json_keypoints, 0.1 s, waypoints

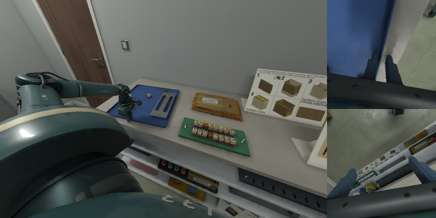R 306 -329 1148, 0 0 -100, 0 100 0, 110. L 316 583 879, 0 0 -100, -89 -45 0, 18. Base. Head 44 38. Camera 91 60 1369, 57 55 -61, 70 -72 0
{"right": {"points": [305.8, -328.9, 1268.3, 305.8, -393.9, 1148.3, 306.0, -263.9, 1148.3]}, "left": {"points": [315.6, 583.2, 998.6, 298.6, 574.5, 878.6, 332.4, 591.5, 878.6]}, "base": [0.0, 0.0, 0.000], "head": [0.769, 0.662]}

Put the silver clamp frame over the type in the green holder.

{"right": {"points": [306.0, -328.9, 1268.3, 305.9, -393.9, 1148.3, 306.1, -263.9, 1148.3]}, "left": {"points": [315.5, 583.8, 998.6, 295.6, 572.7, 878.6, 336.3, 593.4, 878.6]}, "base": [0.0, -0.4, -0.001], "head": [0.766, 0.662]}
